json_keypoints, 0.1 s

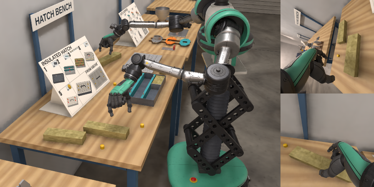R 665 -353 84, 20 29 -94, 83 -56 0, 49, tips 15 3 124, 15 90 125, 6 43 74, -10 40 66, -22 39 59. L 491 479 140, -13 34 -93, -85 -53 -7, 45, tips 15 -6 125, 15 -88 126, 6 -44 74, -10 -40 66, -21 -39 60. Base. Camera 385 1581 831, 2 -88 -48, -100 -3 1
{"right": {"points": [641.1, -387.8, 196.9, 636.2, -333.7, 84.5, 693.0, -372.1, 84.5], "thumb": [15.0, 3.1, 124.2], "index": [14.7, 90.0, 125.4], "middle": [6.0, 43.4, 74.1], "ring": [-9.8, 40.1, 66.0], "little": [-21.5, 39.1, 59.3]}, "left": {"points": [507.1, 438.0, 251.4, 463.7, 462.2, 137.5, 518.6, 496.5, 142.3], "thumb": [14.6, -5.6, 124.5], "index": [15.0, -87.5, 125.5], "middle": [6.0, -43.5, 73.9], "ring": [-10.0, -39.6, 65.6], "little": [-21.1, -38.9, 60.1]}, "base": [0.0, 0.0, 0.000]}

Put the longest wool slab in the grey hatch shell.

{"right": {"points": [640.7, -386.9, 188.5, 635.8, -332.7, 76.1, 692.8, -371.3, 76.1], "thumb": [14.8, 2.8, 124.0], "index": [14.6, 90.2, 125.4], "middle": [6.0, 43.4, 73.9], "ring": [-9.9, 40.2, 66.5], "little": [-20.5, 39.2, 58.7]}, "left": {"points": [506.9, 438.1, 251.4, 463.6, 462.3, 137.5, 518.5, 496.5, 142.3], "thumb": [14.7, -5.9, 124.5], "index": [15.0, -87.4, 125.5], "middle": [6.0, -43.5, 73.5], "ring": [-10.0, -39.8, 65.1], "little": [-20.7, -38.8, 60.0]}}
